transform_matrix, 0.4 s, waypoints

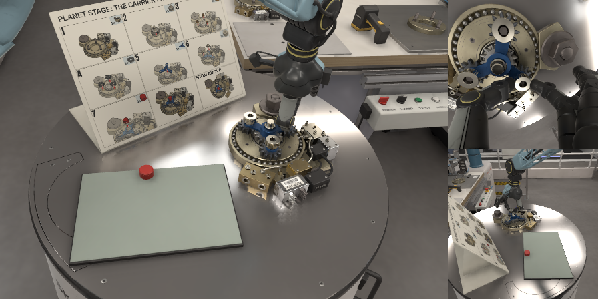R 748 569 73, 9 16 -98, 45 88 18, 24, tips 0 -26 175, 30 94 176, 0 22 177, -30 104 173. Base. Camera 508 -99 584, 10 73 -67, 99 -8 7
matrix: -0.889 0.449 0.091 0.748 0.458 0.875 0.155 0.569 -0.010 0.180 -0.984 0.073; gripper: 0.024; thumb: 0.000 -0.026 0.175; index: 0.030 0.094 0.176; middle: 0.000 0.022 0.177; ring: -0.030 0.104 0.173
base: 0.000 0.000 0.000

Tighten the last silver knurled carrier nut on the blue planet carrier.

matrix: -0.954 0.293 0.063 0.746 0.299 0.939 0.168 0.570 -0.010 0.179 -0.984 0.079; gripper: 0.027; index: 0.030 0.094 0.177; middle: 0.000 0.023 0.177; ring: -0.030 0.102 0.174
